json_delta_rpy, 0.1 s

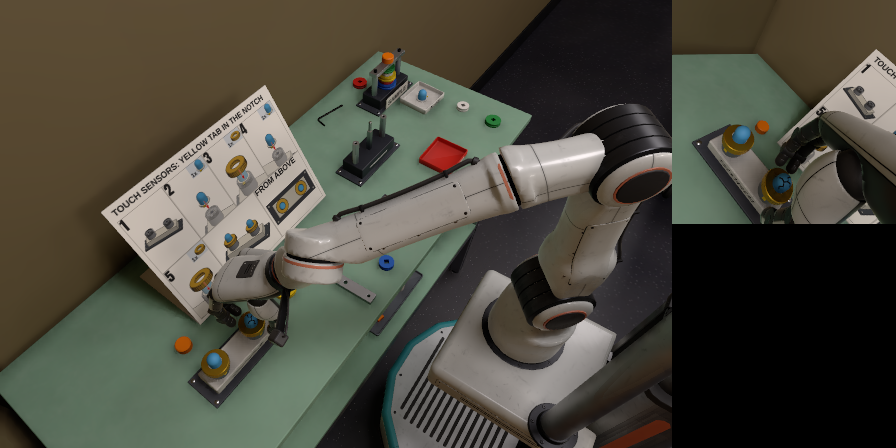R 496 344 922, -1 1 -100, 96 28 -1, 60, tips 22 26 177, 34 107 178, 9 107 178, -14 57 94, -30 55 84. Camera 134 556 1749, 35 -47 -81, -82 -57 -2

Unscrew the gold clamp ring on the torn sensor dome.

{"arm": {"position": {"x": -0.4, "y": 0.5, "z": -0.2}, "rotation": {"roll": 0.1, "pitch": -0.1, "yaw": -7.7}}}
